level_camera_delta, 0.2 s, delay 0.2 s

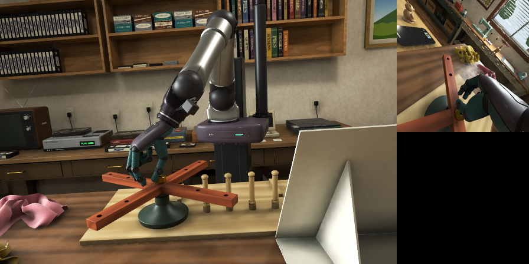R -129 226 625, 0 100 0, -95 0 -32, 11, tips 21 40 120, 24 67 125, 6 65 125, -10 41 62, -21 39 55. Base. Camera 348, -1 19 98, 100 7 0

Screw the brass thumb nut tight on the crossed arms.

R512501507500426500543t489464503i499506500m500509501r500499504l500500504 B500500500
